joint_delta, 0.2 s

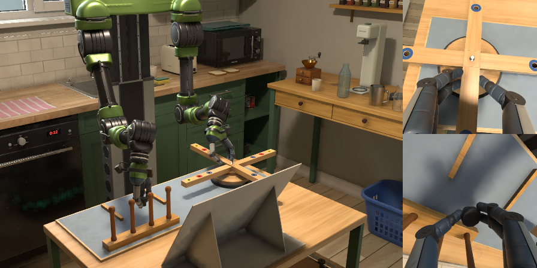R joints 8 28 85 -19 -88 -145, 642 -319 81, -11 12 -99, -68 72 16, 24, tips 0 -20 145, 12 20 146, -12 22 146. L joints -8 -6 123 32 -80 98, 520 120 77, 51 7 -86, 11 -99 -1, 23, tips 0 21 144, 12 -19 146, -12 -19 146. Torso joints 634. Base. Camera 1964 -978 847, -78 53 -34, 56 83 0

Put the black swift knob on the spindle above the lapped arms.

R500500500500500500485t500504499i500499500m500497499 L499494503498508495485t500473488i500525488m500524489
